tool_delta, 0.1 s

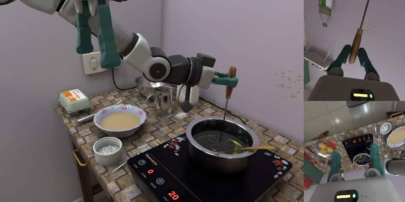R -75 70 289, 0 100 0, -59 0 81, 72. L 191 192 501, 95 26 19, -19 0 98, 16. Camera 1236, 0 45 89, 100 0 0

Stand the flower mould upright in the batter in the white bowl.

R500500500500500500500 L471500493500500500490
